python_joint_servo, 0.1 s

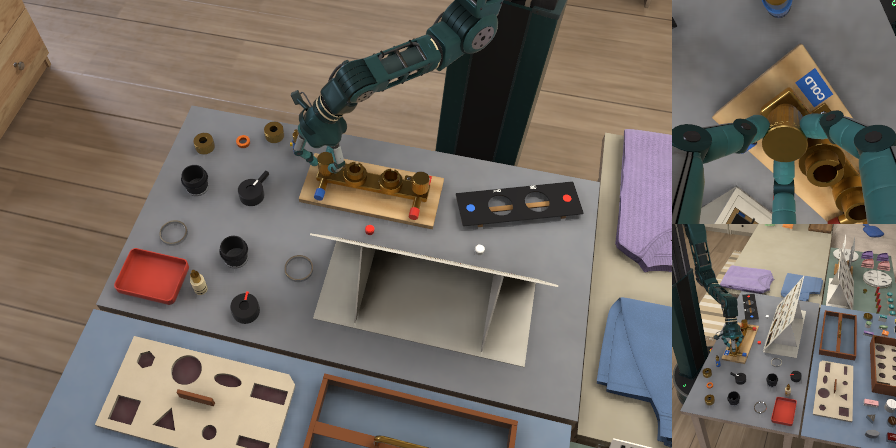R joints 33 3 93 -18 -60 -152, 383 -233 77, 0 0 -100, -53 85 0, 30, tips 0 -22 152, 20 12 152, -20 12 152. Torso joints 839. Base. Camera 1197 227 1321, -46 -25 -85, -43 90 -3
arm.servo_j([0.578, 0.054, 1.627, -0.313, -1.055, -2.646])
arm.gripper.move(0.030)
arm.move_thumb(0.000, -0.022, 0.152)
arm.move_index(0.020, 0.012, 0.152)
arm.move_middle(-0.020, 0.012, 0.152)
torso.move(0.839)
base.move(0.000, 0.000, 0.000)

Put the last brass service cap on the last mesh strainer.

arm.servo_j([0.579, 0.054, 1.611, -0.315, -1.040, -2.640])
arm.gripper.move(0.015)
arm.move_thumb(0.000, -0.012, 0.147)
arm.move_index(0.007, 0.001, 0.145)
arm.move_middle(-0.006, 0.002, 0.145)
